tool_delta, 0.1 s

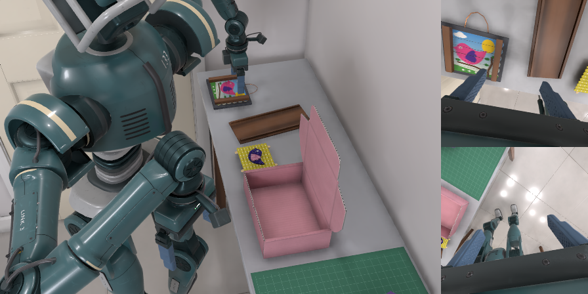R -79 754 549, 0 100 0, -54 0 -84, 110. L 23 1005 1353, 0 100 1, 18 1 -98, 94. Base. Camera 1141, -2 69 72, 100 3 0

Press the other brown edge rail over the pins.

R500500500 L501534481499500500512 B500500500
